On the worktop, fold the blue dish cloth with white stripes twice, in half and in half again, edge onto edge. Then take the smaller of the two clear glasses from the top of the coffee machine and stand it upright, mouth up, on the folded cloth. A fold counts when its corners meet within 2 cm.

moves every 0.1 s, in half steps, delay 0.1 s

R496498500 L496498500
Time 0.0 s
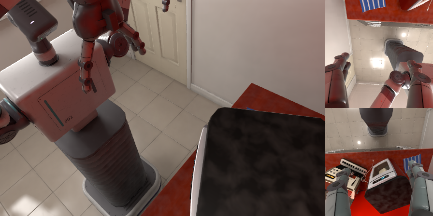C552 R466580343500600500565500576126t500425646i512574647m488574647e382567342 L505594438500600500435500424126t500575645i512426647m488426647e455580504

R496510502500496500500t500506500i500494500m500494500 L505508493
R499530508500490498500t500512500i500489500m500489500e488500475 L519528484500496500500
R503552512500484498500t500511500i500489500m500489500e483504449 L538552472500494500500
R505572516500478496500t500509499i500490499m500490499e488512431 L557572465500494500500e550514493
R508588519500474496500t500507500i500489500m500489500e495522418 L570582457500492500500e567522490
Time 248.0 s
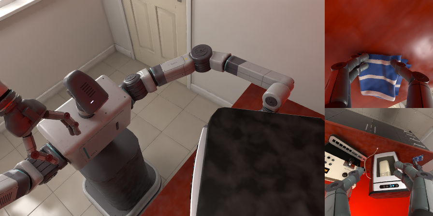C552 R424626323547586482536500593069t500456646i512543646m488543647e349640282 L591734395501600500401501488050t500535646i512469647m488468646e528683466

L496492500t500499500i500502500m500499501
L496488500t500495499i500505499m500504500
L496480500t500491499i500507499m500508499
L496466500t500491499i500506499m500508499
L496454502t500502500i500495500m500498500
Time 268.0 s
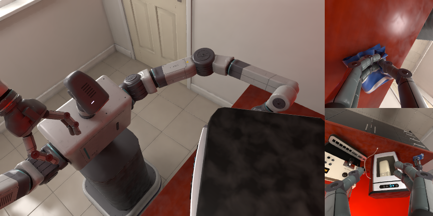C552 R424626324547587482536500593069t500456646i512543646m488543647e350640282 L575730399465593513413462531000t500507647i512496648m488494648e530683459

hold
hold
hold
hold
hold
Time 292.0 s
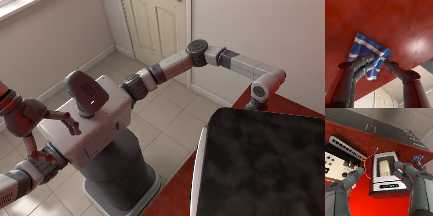C552 R424626323547587482536500593069t500456646i512543646m488543647e350640282 L576723398496600500400496492020t500520646i512482646m488482646e525681474

L496516496500536500500
L496524496500516500500
L500522498
L502520500
L504516498
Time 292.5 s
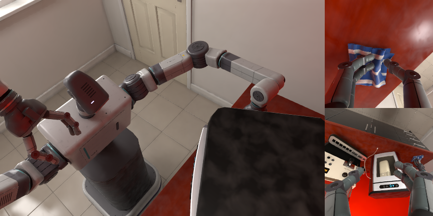C552 R424626324547587482536500593069t500456646i512543646m488543647e350640282 L576728397496600500402496517020t500520646i512482646m488482646e525683473

L504516498
L504518498
L504512500
hold
L498498500
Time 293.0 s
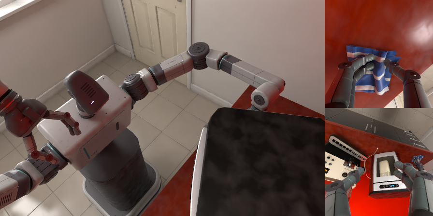C552 R424626324547587482536500593069t500456646i512543646m488543647e350640282 L578733396496600500402496517020t500520646i512482646m488482646e526684473

hold
Lt500499499
L500496500t500494499i500504500m500504500
L504496500t500495500
L508496499t500496500i500504500m500504500
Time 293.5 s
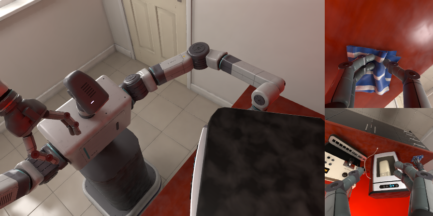C552 R424626324547587482536500593069t500456646i512543646m488543647e350640282 L578733396496600500402496517016t500516645i512484646m488484646e526684473

L506498499t500496500i500504500m500504500
L504498500t500495500i500504500m500504500
Li500504500m500504500
L498496500t500496500i500504500m500504500
Lt500495500i500504500m500505500
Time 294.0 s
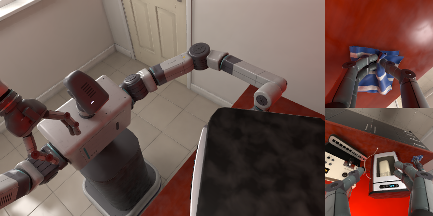C552 R424626324547587482536500593069t500456646i512543646m488543647e350640282 L580733396496600500402496517004t500510645i512490646m488489646e526684471

Lt500495500i500504500m500505500
Lt500495500i500504501m500505500
Lt500494499i500505500m500507499
Lt500498499i500506500m500508499
L496494500i500507499m500506499
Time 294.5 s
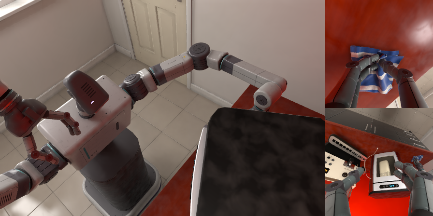C552 R424626324547586482536500593069t500456646i512543646m488543647e350640282 L580733396496600500402496517000t500508647i512493648m488492648e526684471

L496478500t500486493i500510495m500512494
L494460501t500475487i500516491m500518490
L492450499t500469482i500521488m500523487
L490458499
L486482499
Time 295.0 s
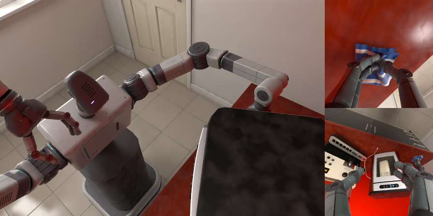C552 R424626324547587482536500593069t500456646i512543646m488543647e350640282 L579726396496600500402496517000t500507646i512495647m488494648e526683471

L484504501e500496502
hold
hold
L496498500
hold
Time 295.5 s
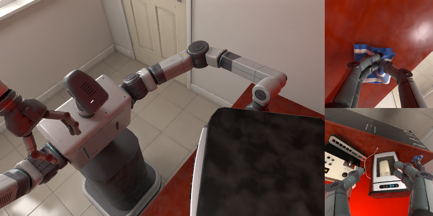C552 R424626324547587482536500593069t500456646i512543646m488543647e349640282 L577726396496600500402496517000t500507646i512495647m488494648e526682472

hold
hold
hold
hold
L498496500
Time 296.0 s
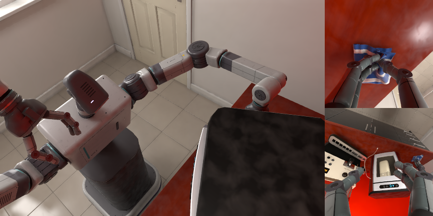C552 R424626324547587482536500593069t500456646i512543646m488543647e349640282 L577726396496600500402496517000t500507646i512495647m488494648e526682472

hold
hold
hold
hold
hold
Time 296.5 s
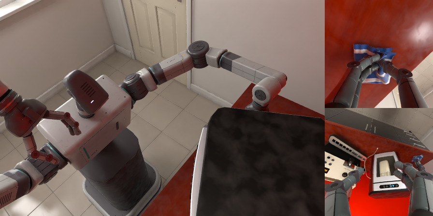C552 R424626324547587482536500593069t500456646i512543646m488543647e349640282 L577726396496600500402496517000t500507646i512495647m488494648e526682472

hold
hold
hold
L498498500502510502500
L498498500503520506500
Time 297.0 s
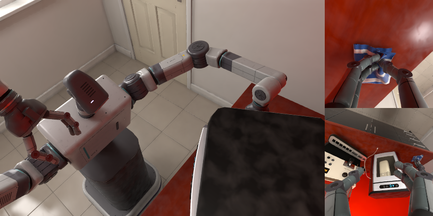C552 R424626324547587482536500593069t500456646i512543646m488543647e349640282 L577726396496600500402496518000t500507646i512495647m488494648e526682472

L498500500503526510500
L498502500505532510500
L498502502505534510500
L498500502505532510500
L500502500505524512500
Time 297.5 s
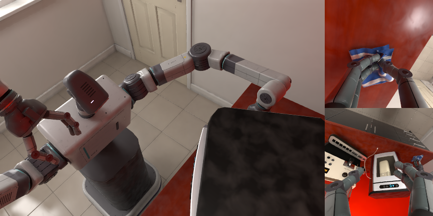C552 R424626323547587482536500593069t500456646i512543646m488543647e349640282 L577727397488599506411487543000t500507646i512495647m488494648e527682468

L502508500505516514500
L502514500507506515500
L502516498509496515500
L500516496509492515500
L500514498509494513500
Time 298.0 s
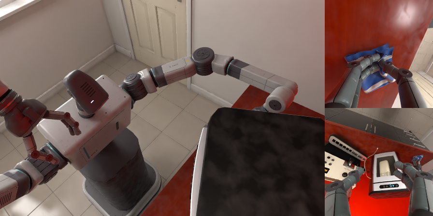C552 R424626324547587482536500593069t500456646i512543646m488543647e349640282 L578731397476596514417472548000t500507646i512495647m488494648e529682460

L498508500505496508500
L496500500502498502500
hold
hold
Lm500522488
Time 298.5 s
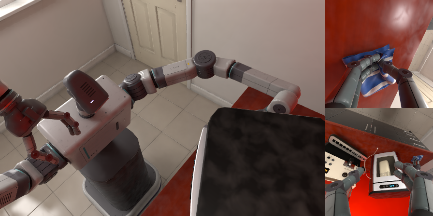C552 R424626324547586482536500593069t500456646i512543646m488543647e349640282 L578733397470594516417466545000t500507646i512495647m488494648e531683456

hold
hold
L492494503t500474484i500519489m500520489
L488492505t500488492i500507494m500508494
L490488505t500507498i500491499m500492498
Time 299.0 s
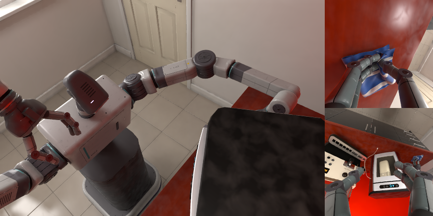C552 R424626323547587482536500593069t500456646i512543646m488543647e349640282 L577732397471594516417466545000t500507646i512495647m488494647e530683456

L496482502t500515500i500485500m500486500
L500466498t500517501i500483501m500485500
L502454498500498500500t500511501i500490501m500490501
L501456506500488496500t500504500i500497500m500497500
L499466516501472492500t500499500e493484515
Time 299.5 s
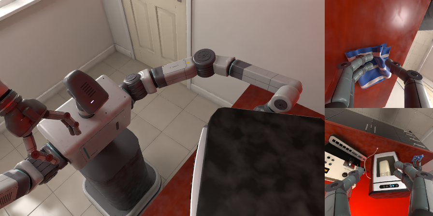C552 R424626323547587482536500593069t500456646i512543646m488543647e349640282 L578725397470594516417466544027t500523646i512479647m488479647e530681456

L498476524503450484500t500499500
L497484528502430478500
L495492531502420474500
L493492531502416474500
L491492529502418474500
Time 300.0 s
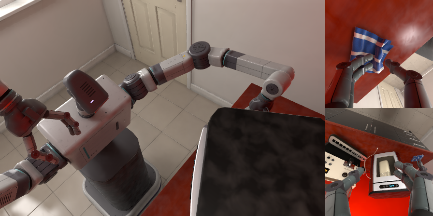C552 R424626324547587482536500593069t500456646i512543646m488543647e349640282 L578722404483598504402483491026t500522646i512479646m488479647e527680469

L489492529502420476500
L490494523502434480500
L493494517501452486500
L497496508501476492500
L498496502500492498500
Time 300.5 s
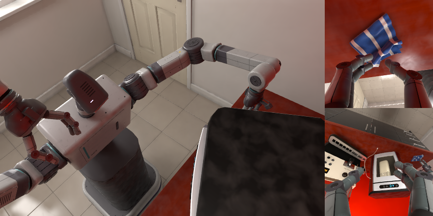C552 R424626324547587482536500593069t500456646i512543646m488543647e349640282 L577721410500600500422500438026t500522646i512479646m488479647e521684482

L498496500500498500500
hold
hold
L495500488500526502500t500498500i500502500m500503500e505492486
L493502472500554502500t500496499m500503499e510486477
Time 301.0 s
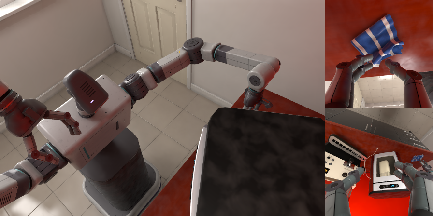C552 R424626324547587482536500593069t500456646i512543646m488543647e349640282 L577721410500600500422500438026t500522646i512479646m488479647e521684483

L490506461500574504500t500498500m500502500
L488506455498584504500t500496499i500503499m500503499
L488510455498588504500t500492497i500506498m500506498
L490506457498584504500t500501500i500500501m500500501
L493508467500562504500i500498501m500498501
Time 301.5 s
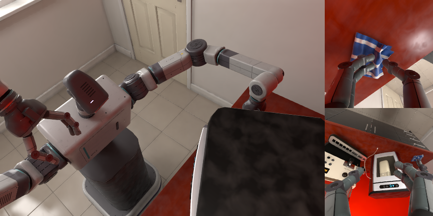C552 R424626324547587482536500593069t500456646i512543646m488543647e349640282 L575723399496600501400496504013t500515644i512484645m488485645e524682476

L498510478500540502500e510494477
L505512489500520502500t500502501i500499500e506494481
L512512495
L516512495500500504500
L518510494501500506500
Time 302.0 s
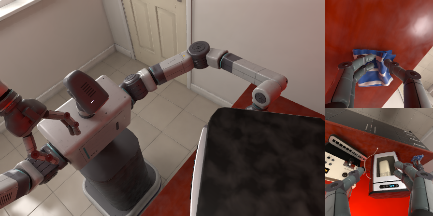C552 R424626324547586482536500593069t500456646i512543646m488543647e349640282 L576727394494600502405494530021t500520645i512481647m488482646e526681470

L518508494501500506500
L516508495503500506500
L514508495503500506500
L514508495503500508500
L512512497503500508500
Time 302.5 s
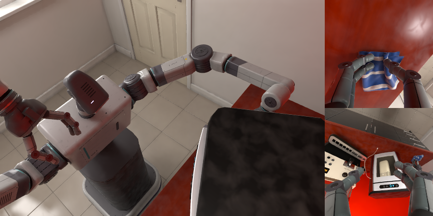C552 R424626324547587482536500593069t500456646i512543646m488543647e349640282 L581730393488599504405487530021t500520645i512481646m488482646e528681464

L510514497503500506500
L504508498
hold
hold
Lm500499501
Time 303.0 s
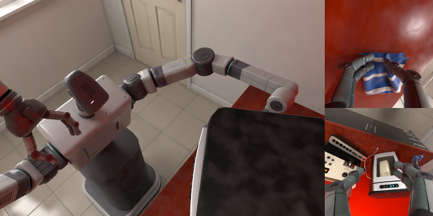C552 R424626324547587482536500593069t500456646i512543646m488543647e349640282 L583733392484599505406483529021t500520645i512482646m488482646e530682459

L496498502500498498500t500503500i500497500m500495501
L486500503495498486500t500509500i500491500m500488500
L476500506492496475500t500514500i500486500m500481500
L473500509494498476500t500516500i500480500m500474500
L476500506495500484500t500517500i500476500m500471499
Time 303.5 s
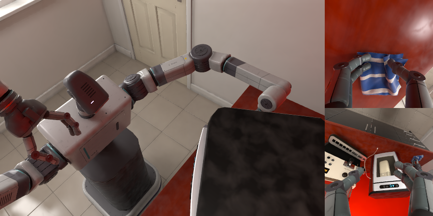C552 R424626324547587482536500593069t500456646i512543646m488543647e349640282 L581733393496600501404496528042t500531646i512471646m488470646e528683466

L478500504i500486500m500476498
L480498504500500498500i500495500m500484498
L486496503t500502500i500501500
Lt500496500i500502500m500503501
L496496500t500491499i500506500m500512502
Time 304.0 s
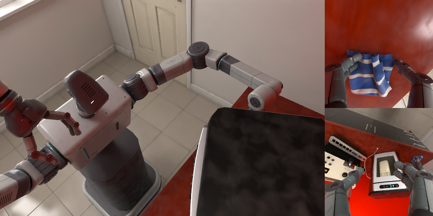C552 R424626323547587482536500593069t500456646i512543646m488543647e349640282 L577734394501600500404501528078t500544646i512455647m488443645e526684473

Lt500486499i500510500m500517502
Lt500487498i500510499m500516500
Lt500492499i500508499m500511500
Lt500495500i500506500m500508500
Li500505500m500506500
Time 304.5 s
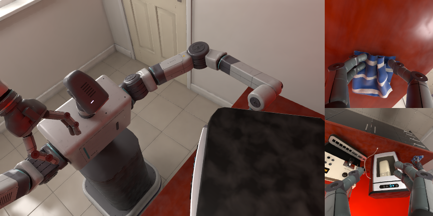C552 R424626324547587482536500593069t500456646i512543646m488543647e349640282 L577734394501600500404501528047t500528644i512466646m488462646e526684473

Li500503500
hold
L498492500
L498486500
L496466500t500501501
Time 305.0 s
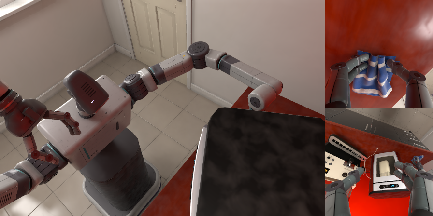C552 R424626324547587482536500593069t500456646i512543646m488543647e349640282 L577733394500600500404500528041t500526644i512470646m488466646e526684473

L496448504t500507501i500498501m500502501
L502442524t500512501i500493501m500496501
L508450547t500516500i500487500m500490500e490492517
L510464561i500489500e486496527
L509478559e488502525
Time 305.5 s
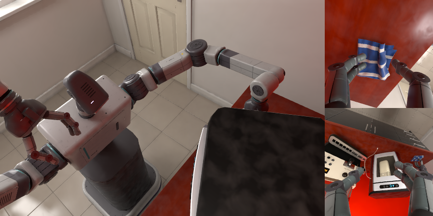C552 R424626323547587482536500593069t500456646i512543646m488543647e349640282 L578722401501600500404501528062t500540646i512461647m488461647e524682475

L506488540m500497500
hold
hold
L496496498
Lt500493500i500507500m500507500
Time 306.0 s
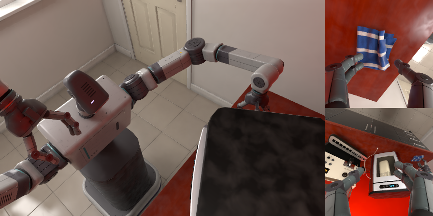C552 R424626323547587482536500593069t500456646i512543646m488543647e349640282 L580720407500600500404500528070t500544645i512457647m488457647e522682479

Lt500482501i500512500m500512500
Lt500482501
Lt500484500
hold
hold
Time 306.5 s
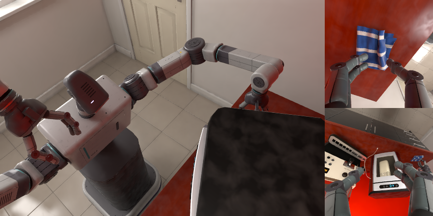C552 R424626324547587482536500593069t500456646i512543646m488543647e349640282 L580720407500600500404500528039t500524646i512468647m488468647e522682480

hold
hold
hold
hold
L494506478500508500500
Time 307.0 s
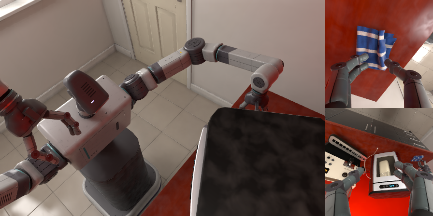C552 R424626324547587482536500593069t500456646i512543646m488543647e349640282 L580720407500600500404500528035t500521646i512468647m488468647e522682480

L492516457500516498500
L493520444500518498500
L497516450498516498500
L497516470498510498500
L497518490
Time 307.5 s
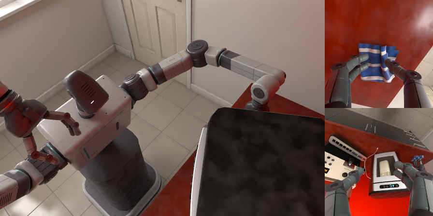C552 R424626323547587482536500593069t500456646i512543646m488543647e349640282 L579725396501600499408501540035t500521646i512469647m488468647e525682474

L498520498
L498518498
L500516498
L500516498
L500518500
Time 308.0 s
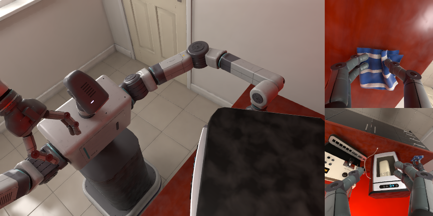C552 R424626324547587482536500593069t500456646i512543646m488543647e349640282 L579731396502600499409502541035t500521646i512469647m488468647e525683473

L498516500
L498508500
hold
hold
hold
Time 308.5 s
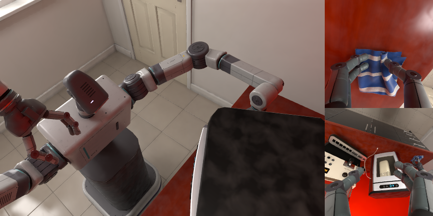C552 R424626324547586482536500593069t500456646i512543646m488543647e349640282 L579733396502600499409502541035t500520645i512469647m488468647e525684474

Lt500518501
Lt500519501
Lt500519500
Lt500515500
hold
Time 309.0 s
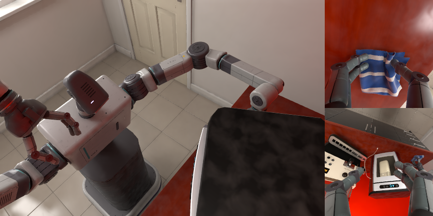C552 R424626323547587482536500593069t500456646i512543646m488543647e350640282 L580734395501600499409502541052t500538646i512469647m488469647e526684473

hold
hold
hold
hold
Lt500513500
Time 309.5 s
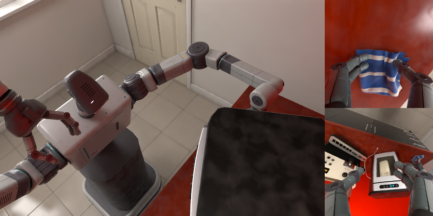C552 R424626324547587482536500593069t500456646i512543646m488543647e349640282 L580734395502600499409502541058t500544646i512469647m488469647e526684473

hold
Lt500512500
Lt500510500
Lt500508500
Lt500508500
